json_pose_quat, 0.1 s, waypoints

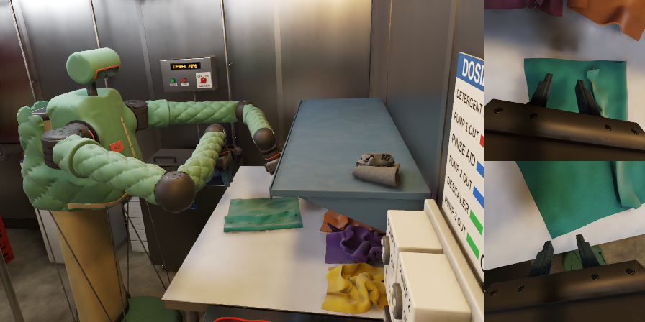R 575 91 1003, 17 1 -98, 3 -100 0, 41. L 816 98 1000, 37 2 -93, 4 -100 0, 41. Base. Camera 1104 -1336 1646, -29 89 -34, 96 28 -8
{"right": {"position": [0.575, 0.091, 1.003], "rotation": [0.003, -0.996, -0.016, -0.087], "gripper": 0.041}, "left": {"position": [0.816, 0.098, 1.000], "rotation": [0.005, -0.982, -0.020, -0.190], "gripper": 0.041}, "base": [0.000, 0.000, 0.000]}

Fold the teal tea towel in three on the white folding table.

{"right": {"position": [0.575, 0.088, 1.001], "rotation": [0.000, -0.996, -0.016, -0.090]}, "left": {"position": [0.818, 0.096, 0.997], "rotation": [0.007, -0.982, -0.020, -0.189]}}
